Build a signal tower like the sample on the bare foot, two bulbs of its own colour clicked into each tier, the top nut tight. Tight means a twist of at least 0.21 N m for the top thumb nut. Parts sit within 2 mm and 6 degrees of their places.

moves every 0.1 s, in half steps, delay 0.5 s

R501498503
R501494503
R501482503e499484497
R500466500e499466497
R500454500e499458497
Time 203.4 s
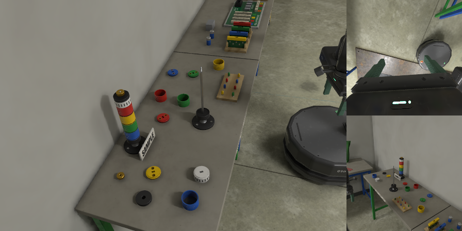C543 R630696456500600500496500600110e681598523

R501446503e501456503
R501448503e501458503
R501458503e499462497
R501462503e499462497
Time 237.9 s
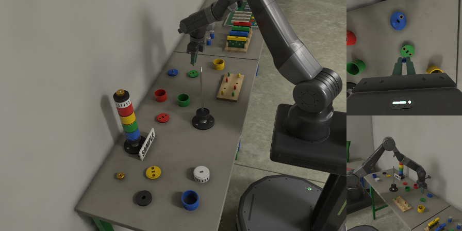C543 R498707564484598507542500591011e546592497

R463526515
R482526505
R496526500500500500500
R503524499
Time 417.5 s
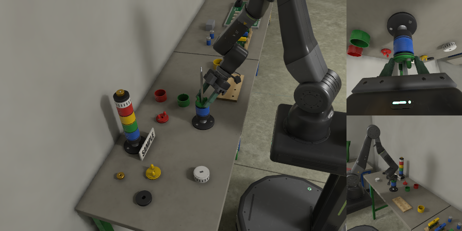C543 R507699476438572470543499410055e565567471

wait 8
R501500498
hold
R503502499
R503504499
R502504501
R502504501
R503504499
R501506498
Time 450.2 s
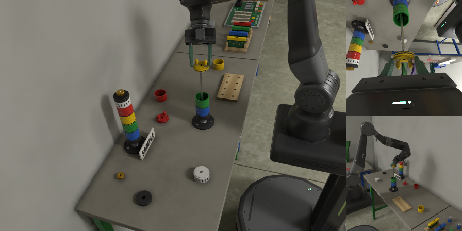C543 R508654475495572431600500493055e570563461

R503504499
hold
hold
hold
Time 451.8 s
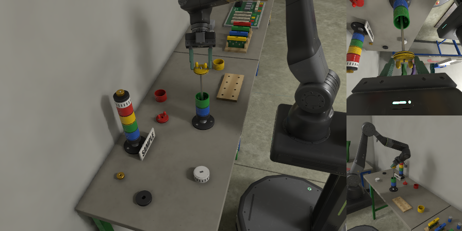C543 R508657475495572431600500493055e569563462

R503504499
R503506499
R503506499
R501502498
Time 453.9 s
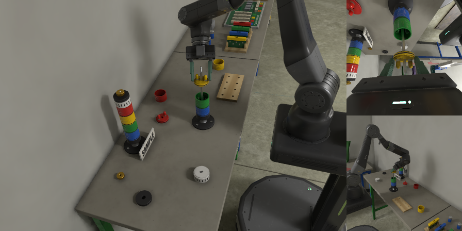C543 R508673475495572430600500493055e561568467

R500532500
R501528498
R501520498
R500512500
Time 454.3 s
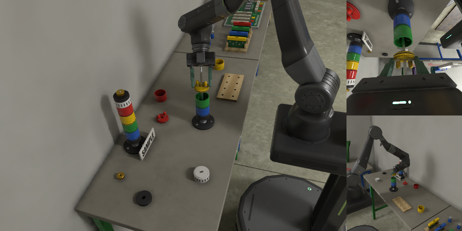C543 R508681475495572431600500493055e557571470

hold
hold
hold
hold
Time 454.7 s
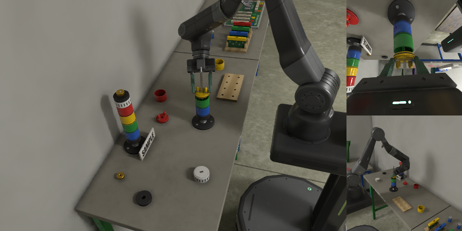C543 R508687475495572430600500493055e553573472

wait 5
R503500499
hold
R503502499
hold
R503504499
R503506499
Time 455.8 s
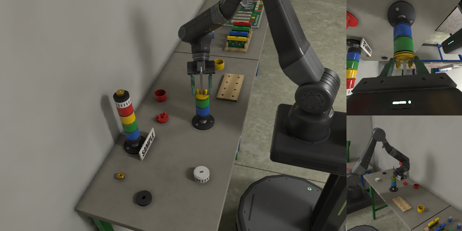C543 R508688475495572430600500493055e553574473

R503508499
hold
R503506499
R503506499
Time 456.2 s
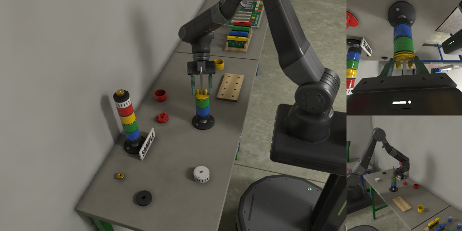C543 R508688475495572430600501493055e553574473

hold
hold
hold
hold
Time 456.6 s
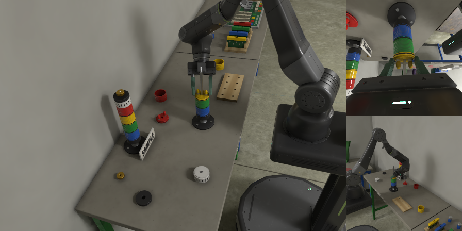C543 R508689475495571430600500493055e552574473

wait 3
R503506499502500501515
R503504497502500501521
R503502497
R503500499
hold
hold
R503496503
R503496512
R503494523
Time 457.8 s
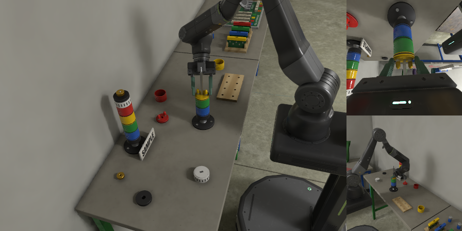C543 R508689475495572430600500493076e553574473

R504492532
R506492537
R506494535
R503496528
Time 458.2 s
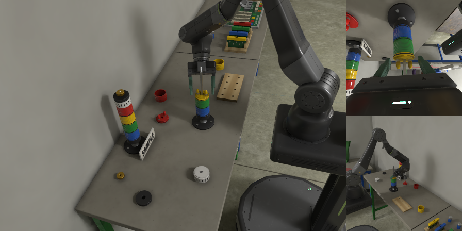C543 R509689476495572431600500493076e553574474

R504498517
R503498508
R502498501
hold
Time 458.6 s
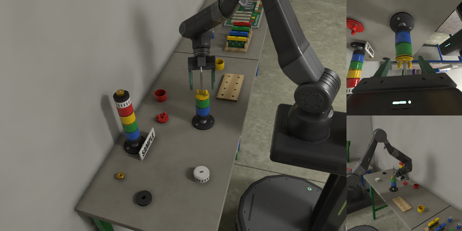C543 R509687484495572431600500493076e553575477

hold
R504500511500502500500
R509502526500504500500
R515504546500508500500
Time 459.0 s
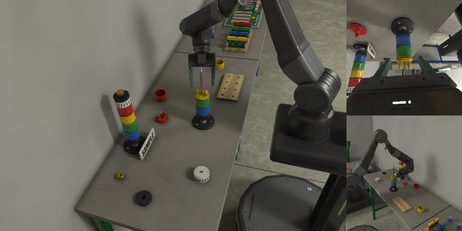C543 R510687487495572431600500493076e553576479

R520504565500510500500
R524506580500512500500
R525512587500514500500
R525514589500514500500
R525518587500512500500
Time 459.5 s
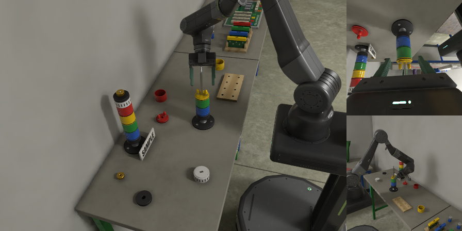C543 R511688491493572431600500491076e554577482

R528522586503514499500
R530524587503514499500
R530522587500514500500
R525520587500514500500
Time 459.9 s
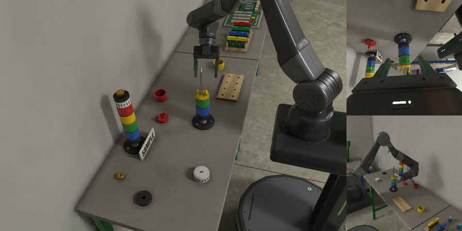C543 R516690510487571431598500481076e557582494

R525520587502512501500
R526524585502512501500
R529530584500514500500
R528536582500514500500
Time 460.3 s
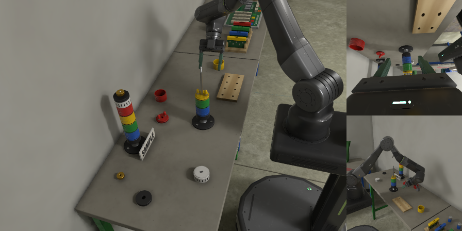C543 R522695530480572433596500471076e560590506

R527540579502512501500
R526544577502512501500
R524544571500510500500
R519540563500510500500
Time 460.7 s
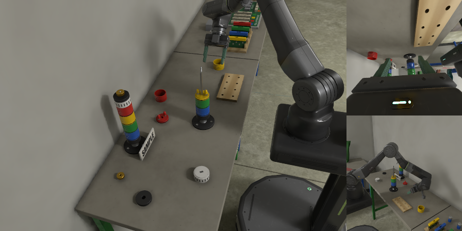C543 R527700550473572436592500462076e564601519

R513530545
R509518526503504499500
R504506511
hold
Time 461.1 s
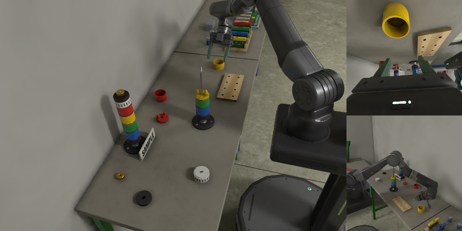C543 R533710568467572438588500453076e568615530

hold
hold
hold
hold
